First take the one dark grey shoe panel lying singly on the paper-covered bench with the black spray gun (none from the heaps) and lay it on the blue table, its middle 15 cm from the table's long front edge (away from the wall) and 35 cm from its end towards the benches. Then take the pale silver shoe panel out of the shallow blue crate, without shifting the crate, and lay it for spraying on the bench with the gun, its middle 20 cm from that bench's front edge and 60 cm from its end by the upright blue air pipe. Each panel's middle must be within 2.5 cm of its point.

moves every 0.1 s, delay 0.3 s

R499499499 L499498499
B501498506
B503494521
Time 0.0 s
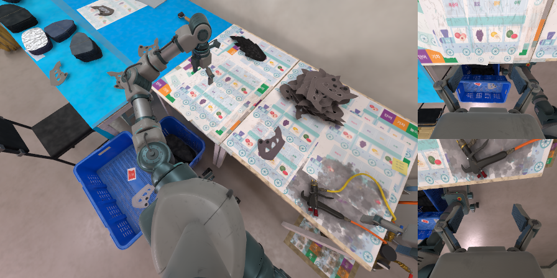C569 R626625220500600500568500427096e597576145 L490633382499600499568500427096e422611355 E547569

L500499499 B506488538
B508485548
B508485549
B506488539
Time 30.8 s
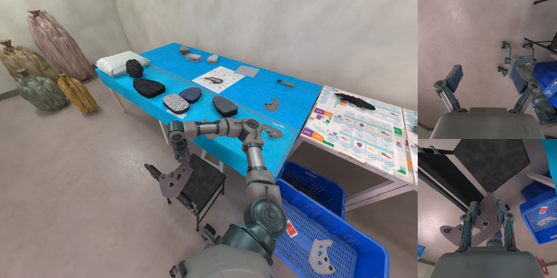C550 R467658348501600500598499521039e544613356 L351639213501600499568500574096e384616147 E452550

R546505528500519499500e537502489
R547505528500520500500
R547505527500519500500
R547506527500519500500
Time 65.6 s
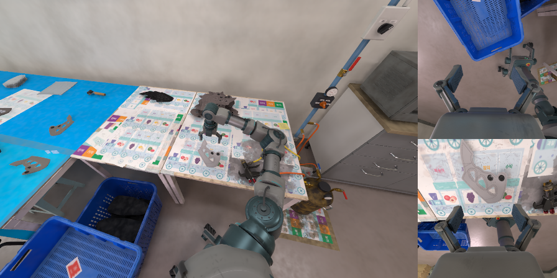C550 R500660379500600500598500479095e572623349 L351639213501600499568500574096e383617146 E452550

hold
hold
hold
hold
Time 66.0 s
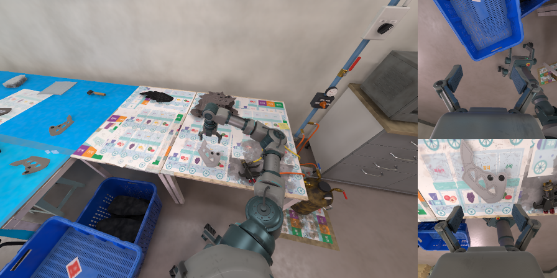C550 R500660379500600500598500479095e572623349 L351639213501600499568500574096e383617146 E452550

done
